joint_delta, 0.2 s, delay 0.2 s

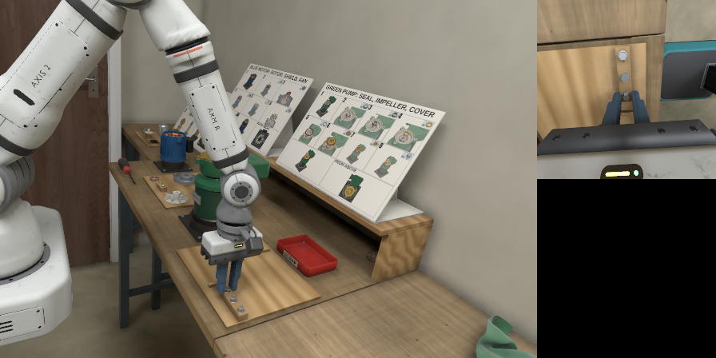R joints 22 28 126 0 26 -114, 445 -157 818, -1 0 -100, -100 -4 1, 17. Torso joints 455. Camera 137 -709 1292, 52 78 -35, 85 -51 14

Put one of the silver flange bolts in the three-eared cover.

R500495500500505500483
